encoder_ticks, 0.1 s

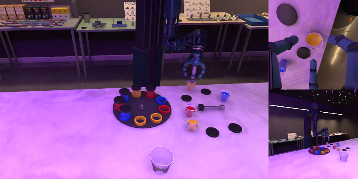R joints 8 -8 133 -31 -97 -140, 336 -93 96, 0 0 -100, -50 87 0, 75, tips 0 -46 153, 40 23 153, -40 23 153. Torso joints 812. Base. Camera 855 -1058 671, -62 57 -54, 68 73 0
2141,1960,3561,1699,949,458,75,0,-46,153,40,23,153,-40,23,153,812,0,0,2048

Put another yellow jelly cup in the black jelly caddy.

2143,1952,3552,1702,964,466,76,0,-46,153,39,23,153,-39,23,153,812,0,0,2048
